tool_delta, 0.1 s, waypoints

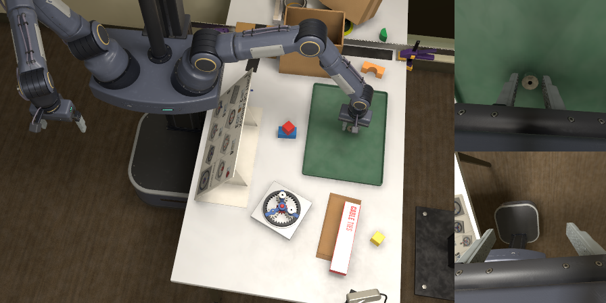R -536 1353 766, 0 100 0, -99 0 13, 110. L 395 1759 962, -1 100 0, -95 -1 30, 36. Base. Camera 1792, -3 90 44, 100 4 0

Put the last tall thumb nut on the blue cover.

R500500500500500500500 L499499499501501502464 B500500500
